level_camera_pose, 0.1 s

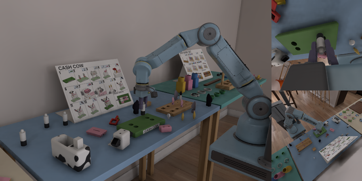R 36 377 1058, 0 100 1, 68 0 74, 20. Base. Camera 461, 0 27 96, 100 -2 0
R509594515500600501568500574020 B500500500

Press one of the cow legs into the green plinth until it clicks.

R514595512500600501567499574010
